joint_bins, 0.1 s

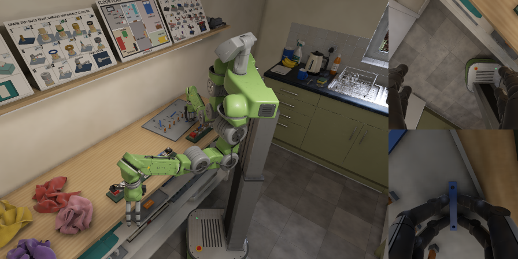R joints 72 3 30 68 136 126 -57, 215 -613 883, 0 0 -100, -50 86 0, 9, tips 18 -12 146, 18 13 146, -18 14 146, -18 -13 146. L joints 29 2 94 21 72 -162 133, 480 421 1146, 0 0 -100, 0 -100 0, 126, tips 18 74 147, 18 -74 147, -18 -74 147, -18 74 147. Torso joints 816. Base. Camera 311 1092 2068, -6 -80 -60, -100 4 5

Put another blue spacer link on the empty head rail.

128 128 128 128 128 128 128 1 128 129 128 128 127 128 128 127 128 128 129 128 128 128 128 128 128 128 128 255 128 128 128 128 128 128 128 128 128 128 128 128 128 128 128 128
